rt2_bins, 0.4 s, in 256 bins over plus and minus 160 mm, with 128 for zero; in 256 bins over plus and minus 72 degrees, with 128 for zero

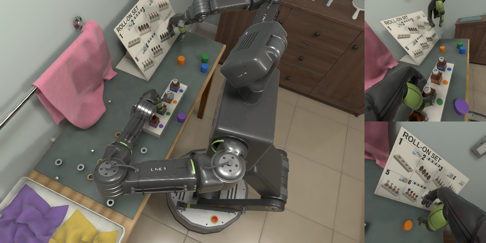R 351 -426 983, 0 1 -100, 91 -42 -1, 33, tips 15 23 124, 23 71 125, 6 71 125, -10 41 66, -21 39 60. L 332 -104 885, -32 -28 -90, -57 82 -5, 22, tips 16 -21 124, 15 -73 125, 6 -43 73, -10 -41 64, -21 -39 59. Base. Camera 141 491 1836, 7 -49 -87, -97 -25 6

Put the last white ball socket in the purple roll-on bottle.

0 128 128 128 128 128 128 168 128 128 128 128 128 128 128 128 128 128 128 128 128 128 128 128 129 135 128 128 128 198 128 128 128 128 128 128 128 128 128 128 129 129 128 128 128 128 128 128
